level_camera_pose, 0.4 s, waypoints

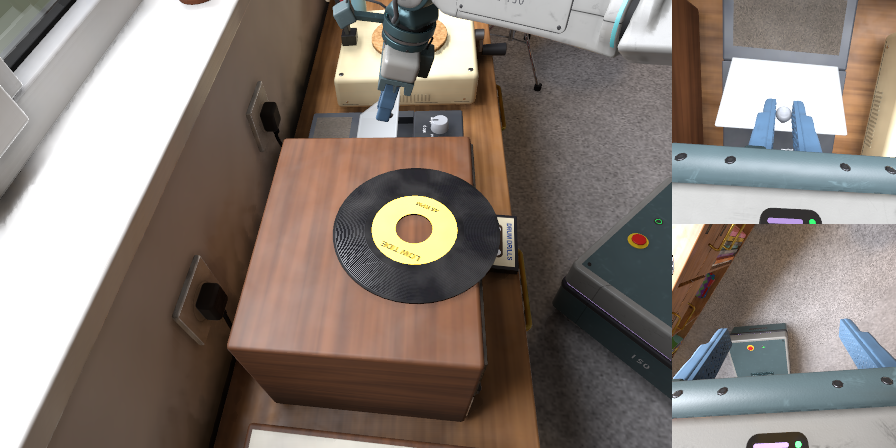R 542 234 1255, 0 100 0, 79 0 61, 110. L 13 465 566, -27 96 4, 13 0 99, 16. Camera 598, -11 80 59, 99 14 0
R635558564500600500579500561110 L503616391473596504513500599016

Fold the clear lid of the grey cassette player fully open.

L501615392476597503513500599013
